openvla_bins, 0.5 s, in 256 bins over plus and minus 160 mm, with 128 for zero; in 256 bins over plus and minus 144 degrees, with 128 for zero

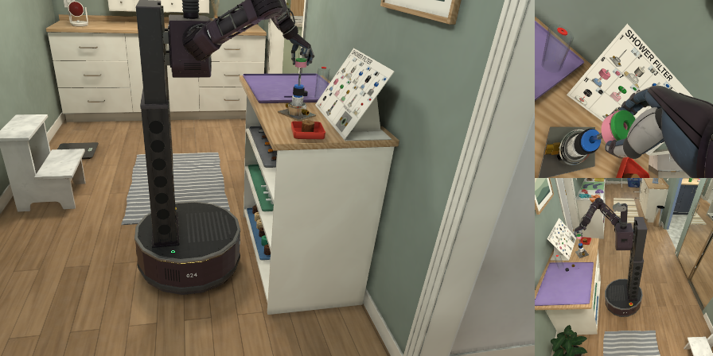R 140 -479 1739, -4 90 44, 99 -2 12, 41, tips 13 12 105, 20 64 105, 5 65 105, -9 36 47, -18 35 42. Base. Camera 1463, 5 -88 -46

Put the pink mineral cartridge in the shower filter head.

127 148 139 127 128 128 82 128 128 128 128 128 128 128 128 128 128 128 128 128 128 128 128 128 128
